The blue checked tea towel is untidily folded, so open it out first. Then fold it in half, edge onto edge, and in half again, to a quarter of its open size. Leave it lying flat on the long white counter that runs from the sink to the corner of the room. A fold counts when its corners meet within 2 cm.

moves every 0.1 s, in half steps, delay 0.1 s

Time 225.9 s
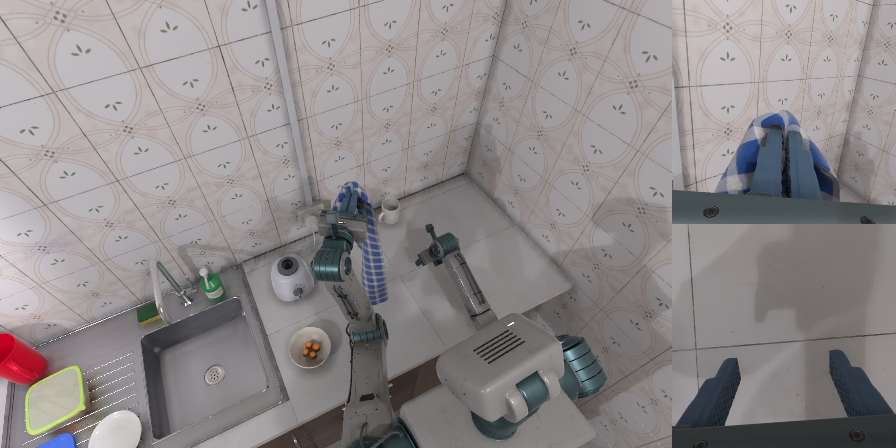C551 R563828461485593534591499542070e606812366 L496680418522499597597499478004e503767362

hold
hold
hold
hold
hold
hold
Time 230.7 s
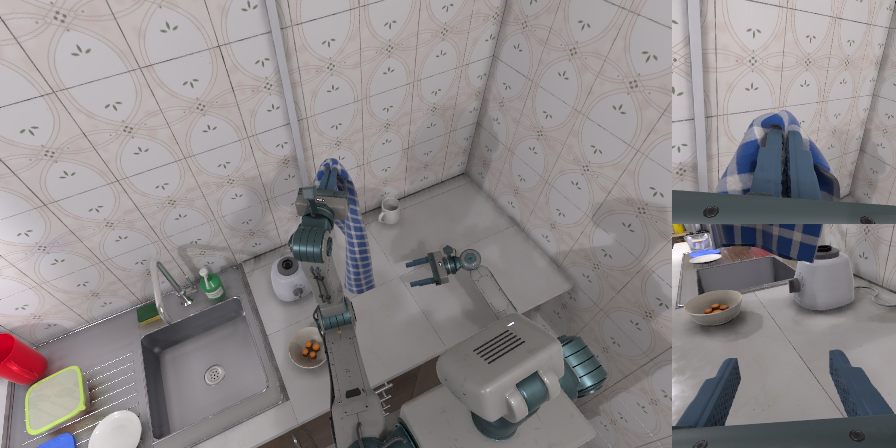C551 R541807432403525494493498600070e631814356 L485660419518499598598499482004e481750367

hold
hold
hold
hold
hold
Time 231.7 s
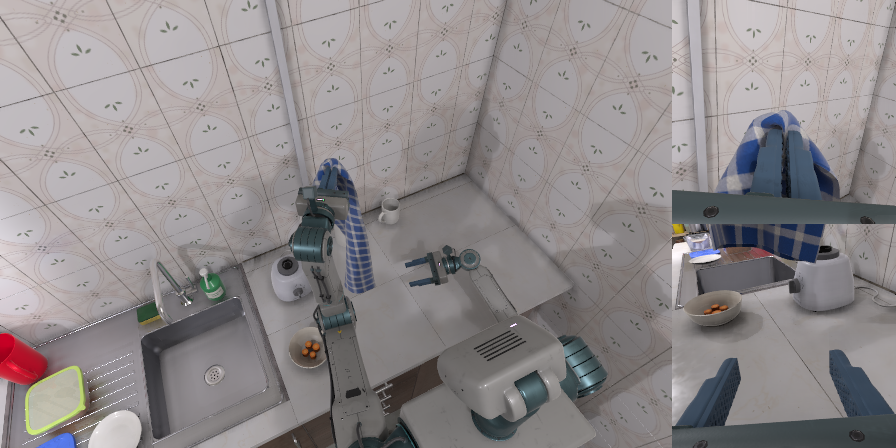C551 R540807432403525494493498600070e630814356 L485660419517499598598499483004e481749367

hold
hold
hold
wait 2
L497492495
L494460494
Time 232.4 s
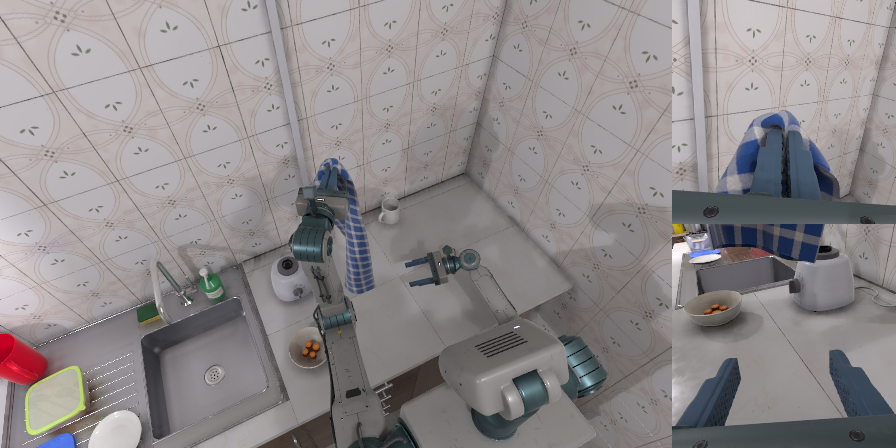C551 R540807432403525494493498600070e630814356 L485660419517499598598499483004e481749367

L490422492
L487380489
L485384487497500501500
L485516489484500503500
L488654492470500507500
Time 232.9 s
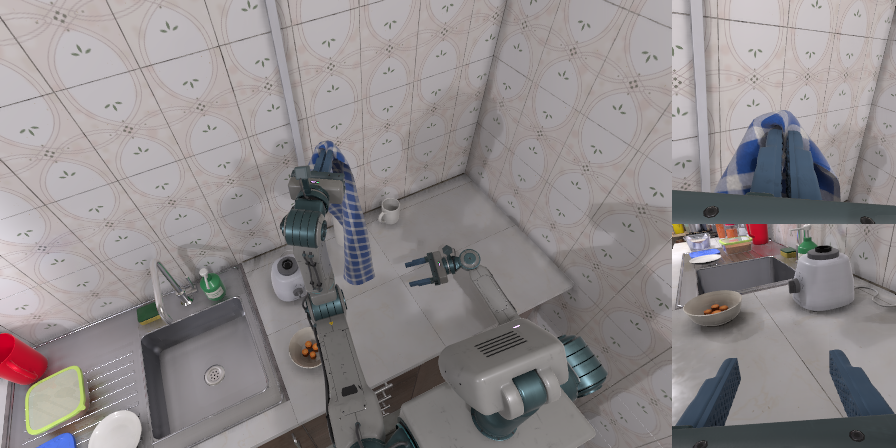C551 R540807432403525494493498600070e630814356 L483645418517501598598499483004e474733369

L491586501487500502500
L495426509514500496500
L496442501509500499500
R502496494 L498578487489500503500
L499558483493500502500
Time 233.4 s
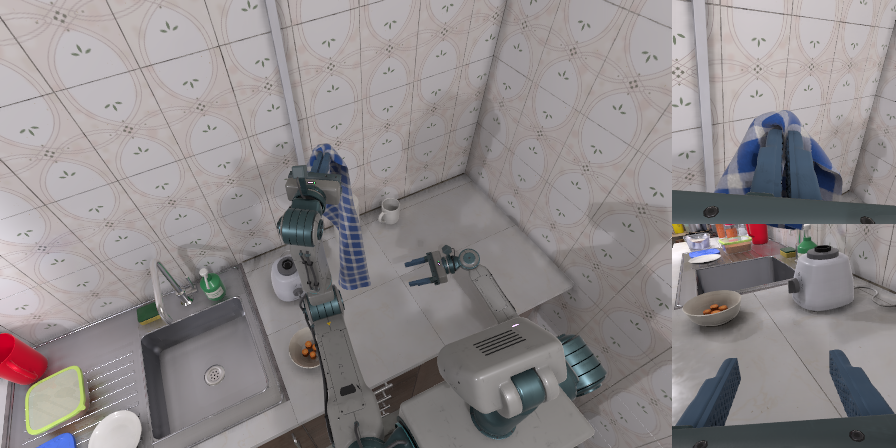C551 R541807432403525494493498600070e630814356 L482658418517508598599499483004e474739368

L499426491514500496500
R496498499 L503448497509500499500
L509584497486500504500
L512580495489500503500
L510450501509502497500
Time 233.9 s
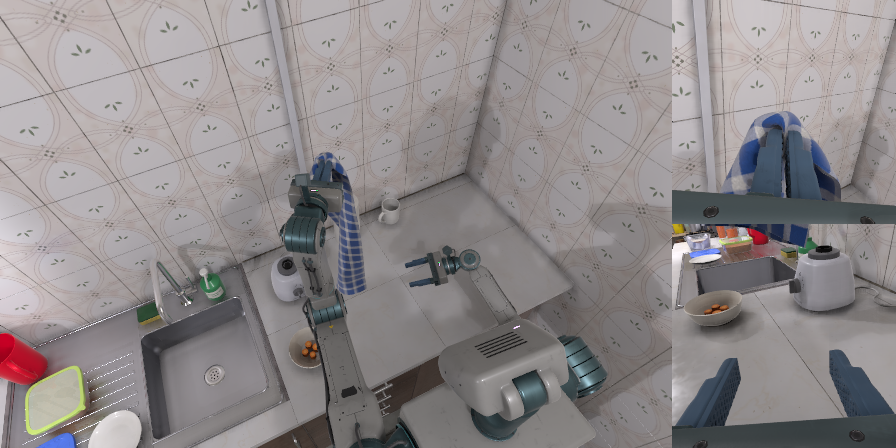C551 R540807432403525494493498600070e630814356 L483662418517509598599499483004e477746367

L504362499523502495500
L502376494
L501438490511500497500
hold
hold
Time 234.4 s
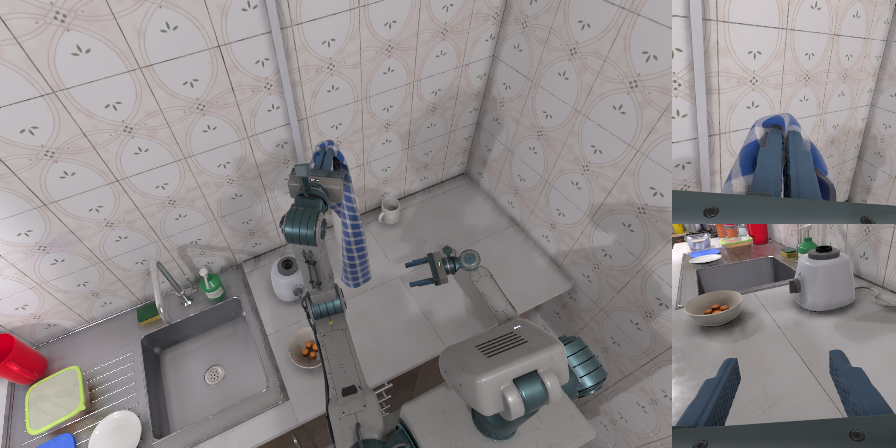C551 R540807432403525494493498600070e630814356 L483644418518499598598499482004e475734369

R500498500 L498498499
hold
hold
hold
hold
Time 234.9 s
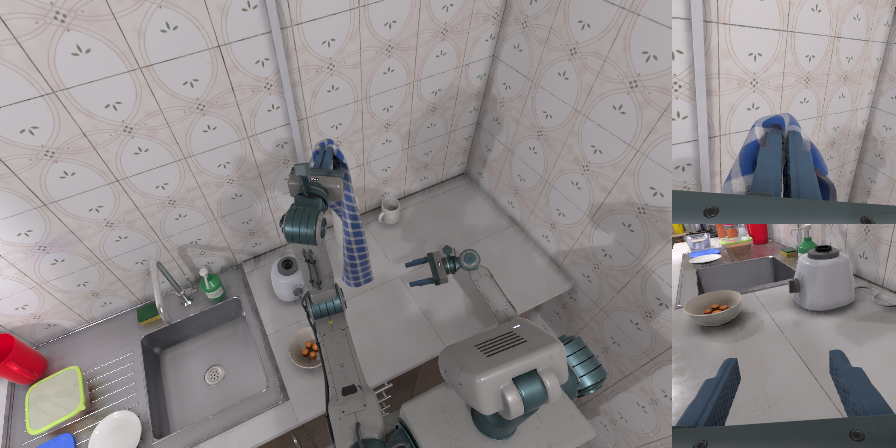C551 R540807432403525494493498600070e631814356 L483644419517499598598499483004e475734369

hold
hold
hold
hold
hold
hold
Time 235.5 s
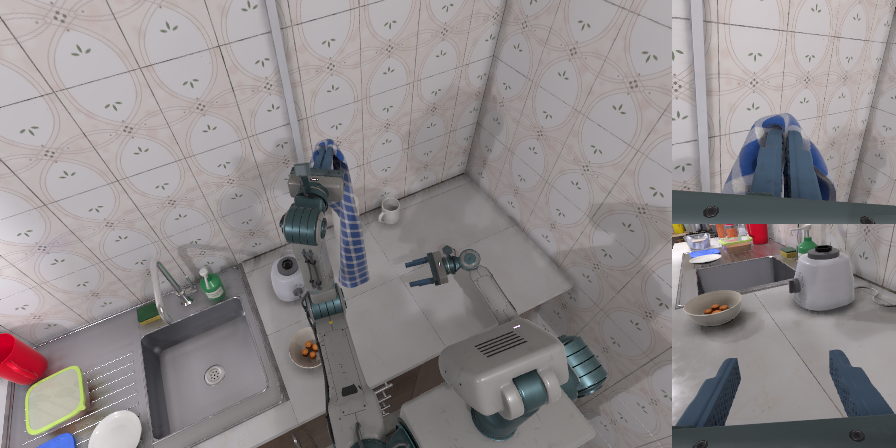C551 R540807432403525494493498600070e631814356 L483644419517499598598499483004e475734369

hold
hold
hold
hold
hold
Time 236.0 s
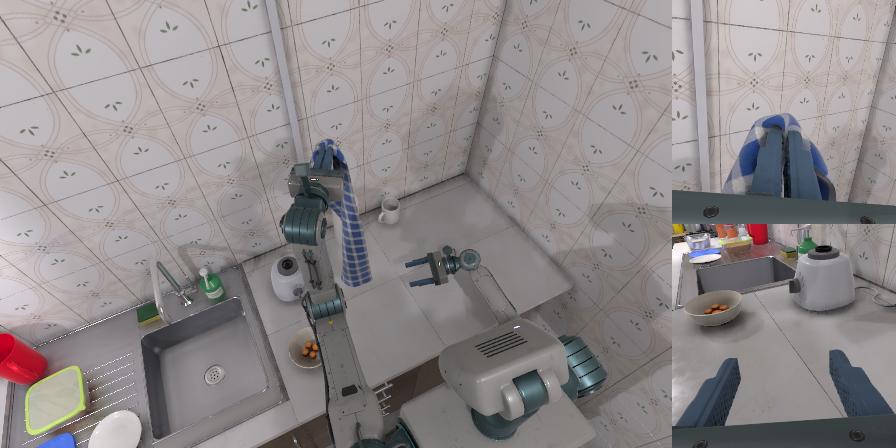C551 R540807432403525494493498600070e631814356 L483644419517499598598499483004e475734369

hold
hold
hold
hold
hold
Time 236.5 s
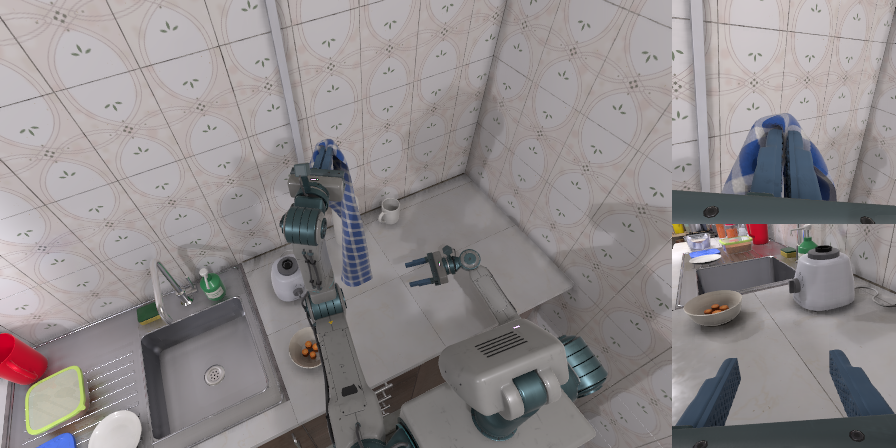C551 R540807432403525494493498600070e631814356 L483644419517499598598499483004e475734369

hold
hold
hold
hold
hold
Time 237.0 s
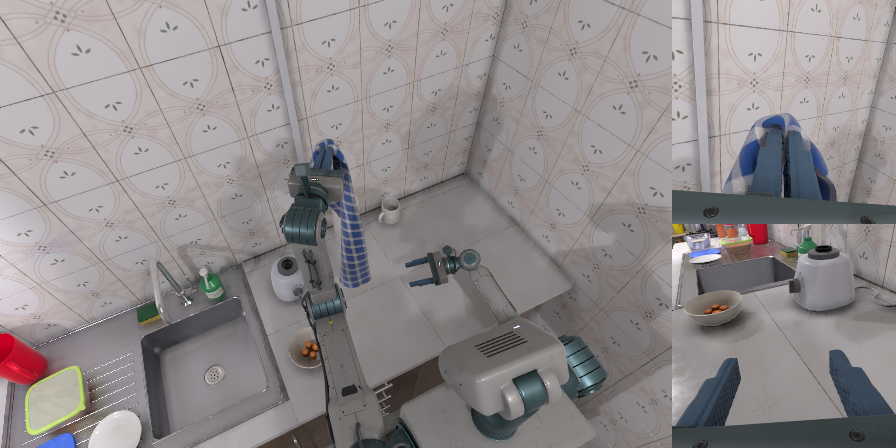C551 R540807432403525494493498600070e631814356 L483644419517499598598499483004e475734369

E502491
E507468
E513438
E518416
E518414
E514435
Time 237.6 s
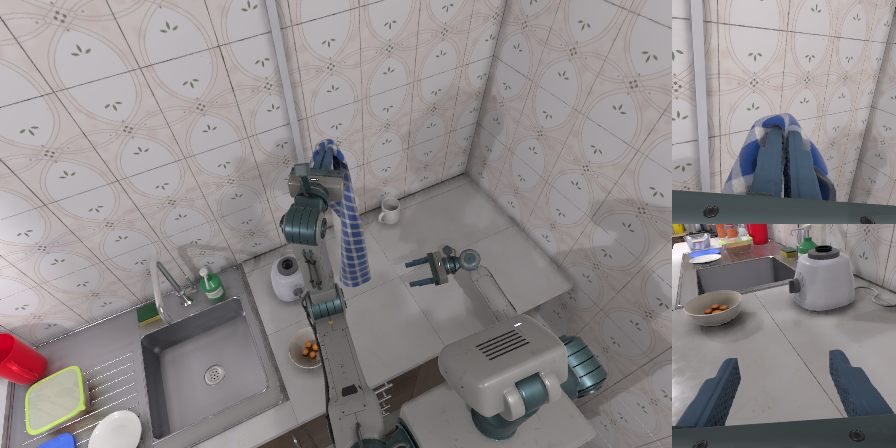C551 R540807432403525494493498600070e631814356 L483644419517499598598499483004e475734369

hold
hold
hold
hold
hold
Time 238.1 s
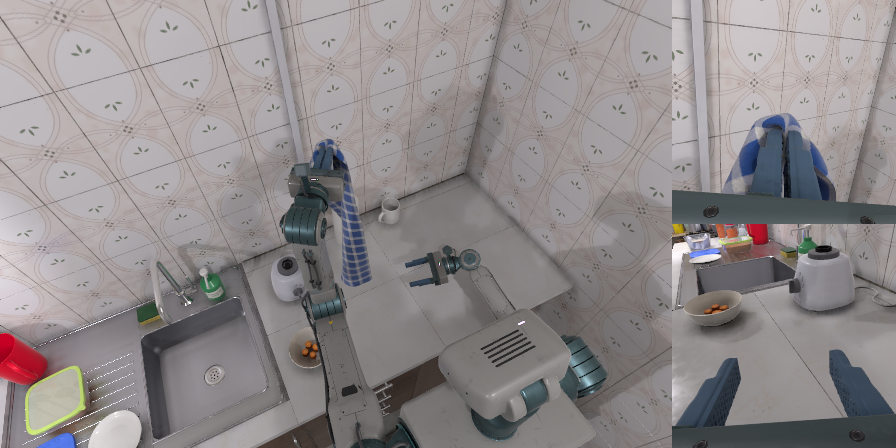C551 R540807432403525494493498600070e631814356 L483644419517499598598499483004e475734369

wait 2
E498512
E495538
E491568
E489587
E490584
E493559
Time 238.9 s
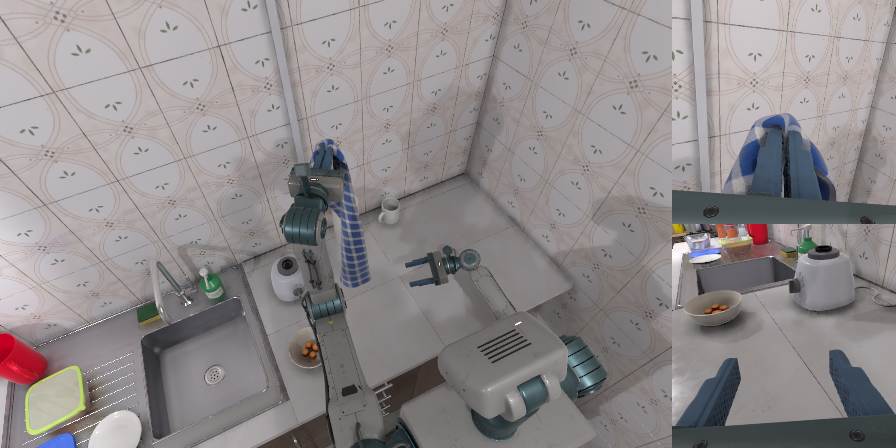C551 R540807432403525494493498600070e631814356 L483644419517499598598499483004e475734369

hold
hold
hold
hold
hold
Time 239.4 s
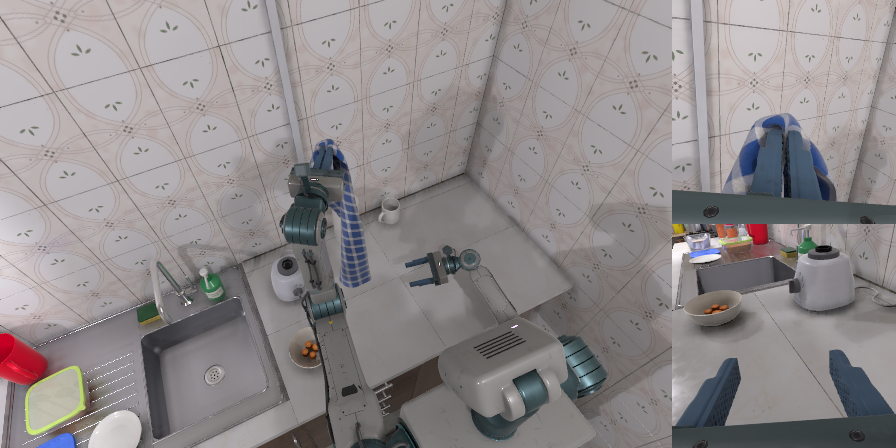C551 R540807432403525494493498600070e631814356 L483644419518499598598499482004e475734369

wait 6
R503496497500498500503 L501496496500504500500
R508492496499496502496 L505494498500510500500
R515490495499492502500 L510492502500518500500
R519488494499490504491 L517490506500524500500
R524488494499488504500 L521492508500528500500
R525486494499488504500 L525492507502530501500
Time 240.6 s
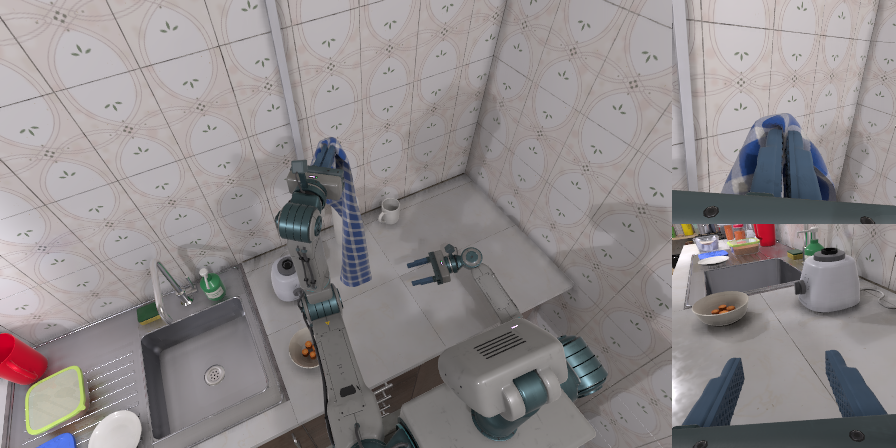C551 R543806431403524489489499599064e633813358 L486644420528499596596499472004e472733368

R525486494499488504500 L528494506502532501500
R525486494500488506495 L528494504503532499500
R524486494500488506500 L526494503501532498500
R524484494500488506500 L526494503501532498500
R522482493499488504500 L526496503500530500500
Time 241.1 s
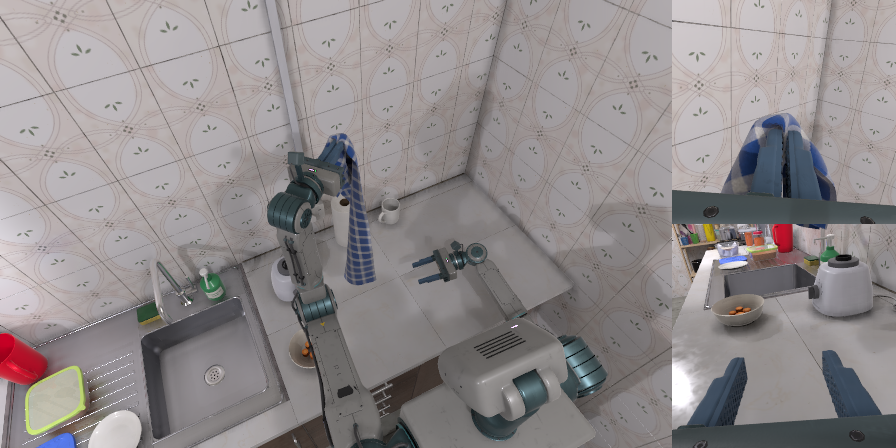C551 R548803431404520481480499598059e636811360 L492643422549499587587499451004e468733367

R522482493499488504495 L527498501500530500500
R522482493499488504500 L526498499500530500500
R521480490500488506500 L526500499500532500500
R519480490500488506500 L526498499500532500500
R517480487500488506496 L524498498500532500500
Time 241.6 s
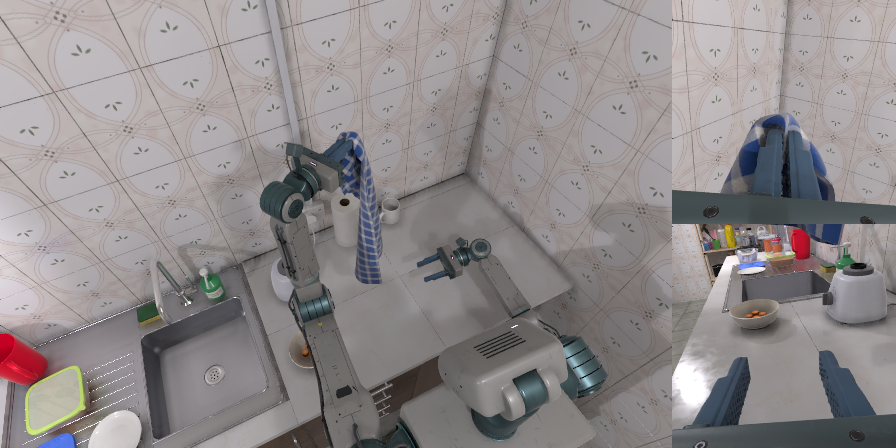C551 R552800430405517474473499596054e639809363 L497643423564500577577499436004e467732367

R517480489499488504500 L524498498500530500500
R515480488499488504500 L525496496500530500500
R515480488499488504500 L525496496501530498500
R513480488499488504497 L525496494501532498500
R514478490499488504507 L524498494501532498500
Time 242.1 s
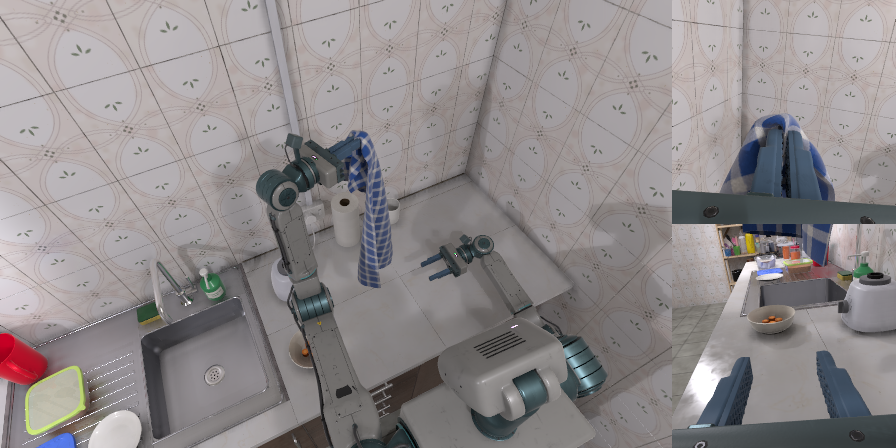C551 R556797428407514466466499594047e640807365 L502643424578500562562498422003e467730367

R514478490499488504500 L524498492502532501500
R514478490498490506500 L522498491502530501500
R515478488498490506496 L523496489500530500500
R513476488499490504500 L524496487500530500500
R513476488499488504495 L525496484500530500500
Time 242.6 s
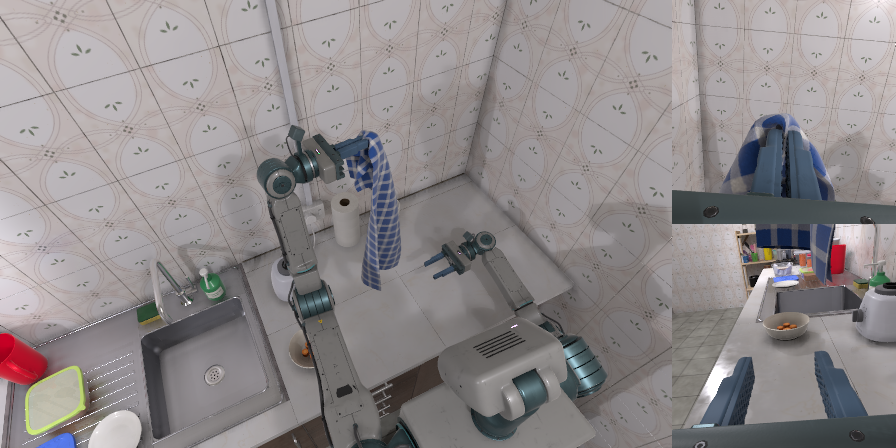C551 R559793427409511459459499591047e641806367 L507643423589500545545499411003e468727368

R513476488499488504505 L525498484500530500500
R512476490499488504506 L526498482501532498500
R512474490499490504500 L524498481501532498500
R510474489499490504506 L525498479501532498500
R511472487498490506500 L523498479500530500500
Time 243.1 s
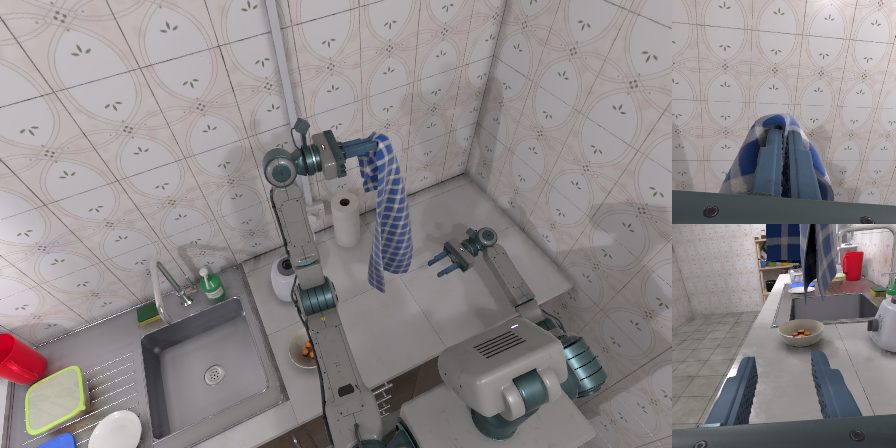C551 R561789425413508452452499588038e641805370 L513643420597499523523499403003e470724369

R509472486498488506500 L523498477500530500500
R510472484498488506500 L524498475500530500500
R508472484499488504500 L524498475500530500500
R506476485 L521498478500526500500
R505480487499492502500 L518498481500522500500
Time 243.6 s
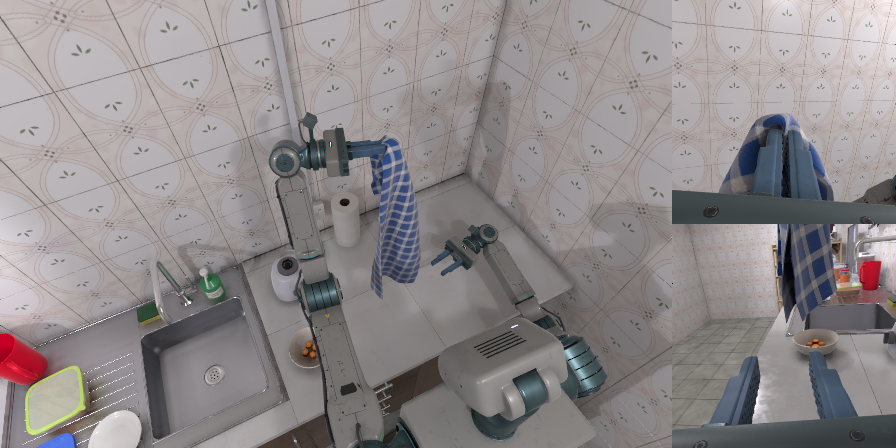C551 R563784423416505446446499584038e641804371 L518644417600499505504499400003e474721369

R503486491499496502503
hold
hold
hold
R499498497500500500503
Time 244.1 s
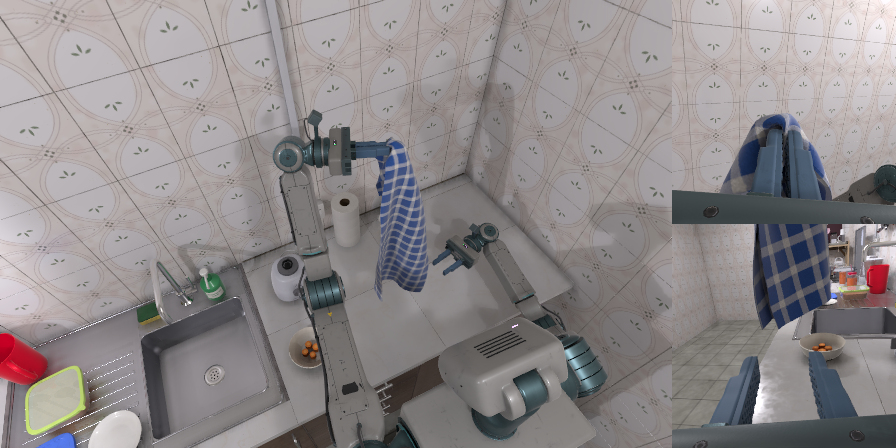C551 R564783423417504445445499583041e641803372 L519644416600500500500498400003e475720370

R499498497500500500495
hold
hold
R500496496500500500505
hold
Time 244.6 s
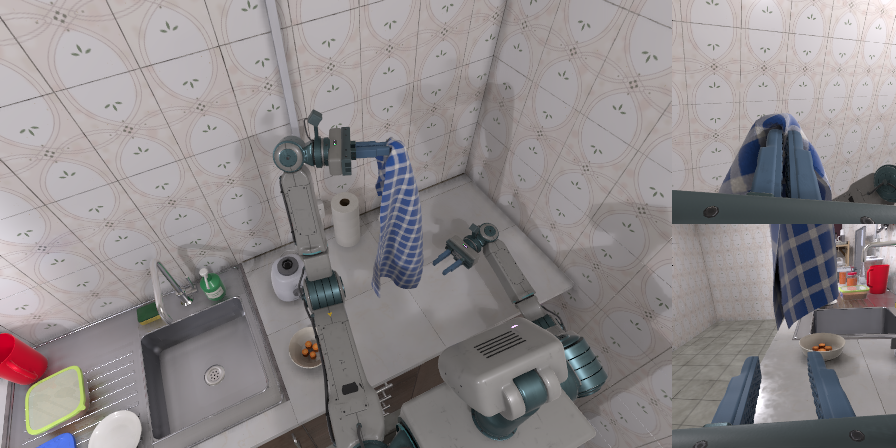C551 R564783423417504445445499583036e641803372 L519644416600500500500498400003e475720370

hold
hold
R499498497
E496502
E482508
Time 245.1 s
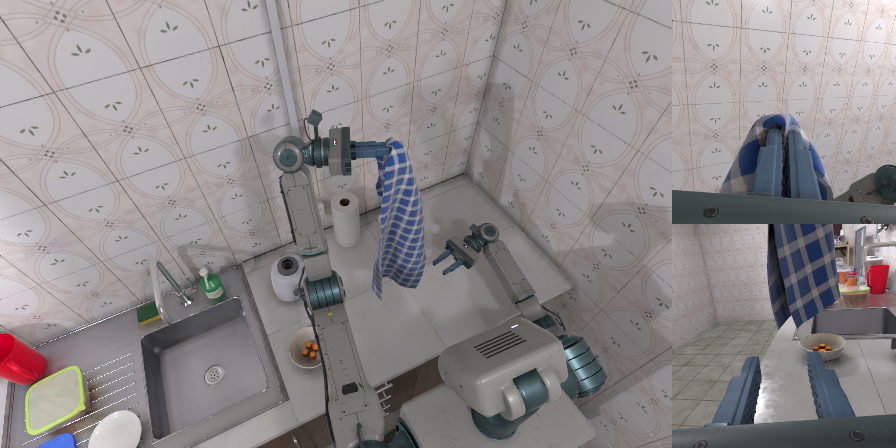C551 R564783423417504445445499583036e641803371 L519644416600500500500498400003e475720370

E466515
E460518
hold
hold
hold
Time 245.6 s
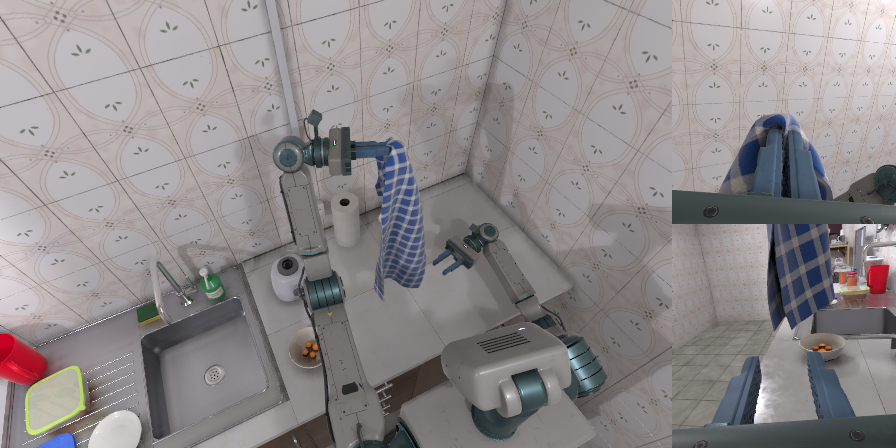C551 R564783423417504445445499583036e641803372 L519644416600500500500498400003e475720370

hold
hold
hold
hold
hold
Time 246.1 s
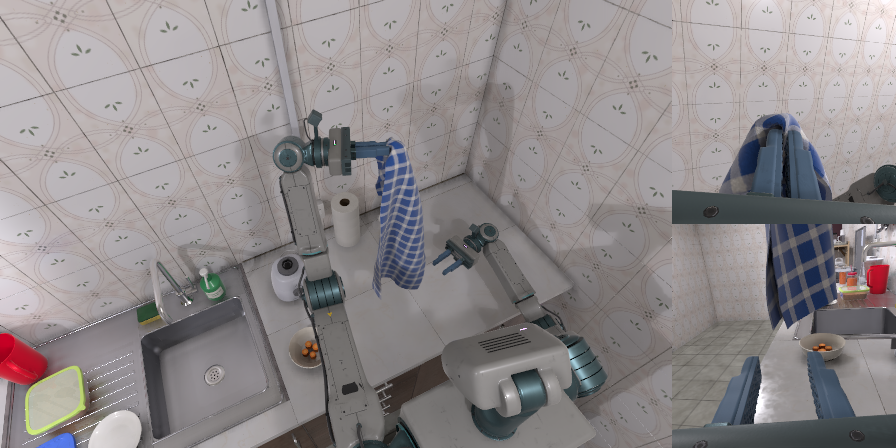C551 R564783423417504445445499583036e641803372 L519644416600500500500498400003e475720370

hold
hold
hold
hold
hold
hold
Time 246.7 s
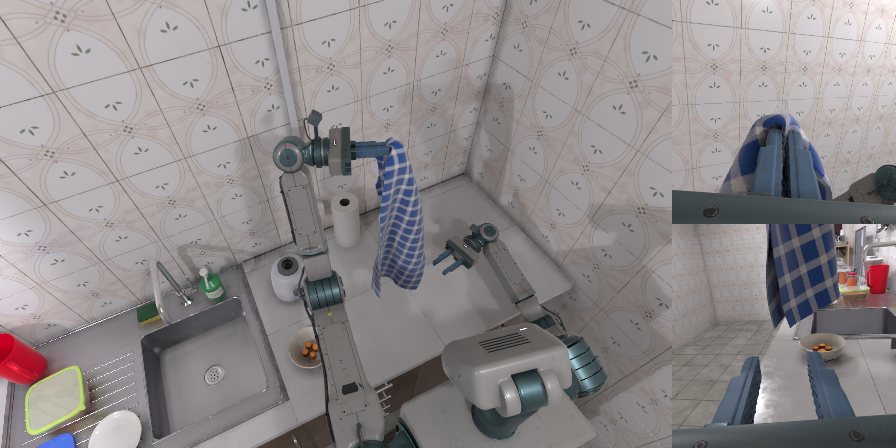C551 R564783423417504445445499583036e641803372 L519644416600500500500498400003e475720370

hold
hold
hold
hold
hold
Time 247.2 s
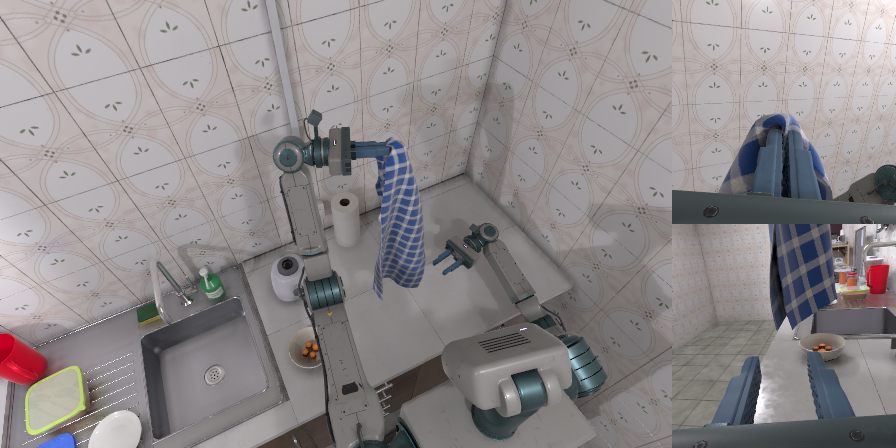C551 R564783423417504445445499583036e641803372 L519644416600500500500498400003e475720370

hold
hold
hold
hold
hold
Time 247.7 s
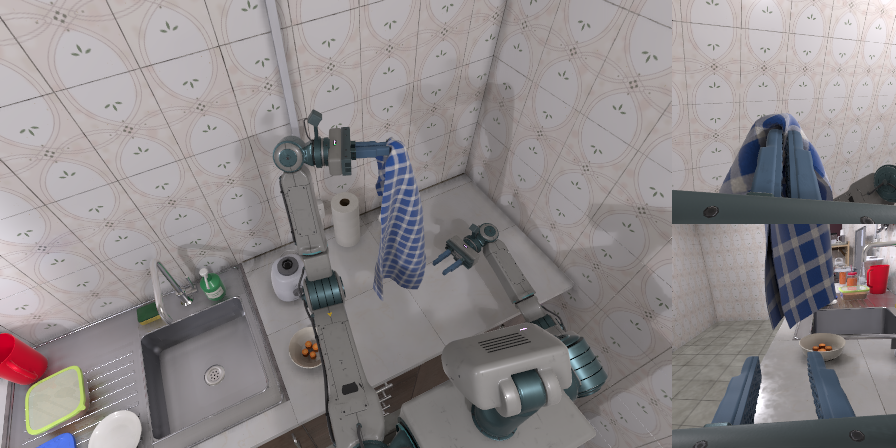C551 R564783423417504445445499583036e641803372 L519644416600500500500498400003e475720370

hold
hold
hold
hold
hold
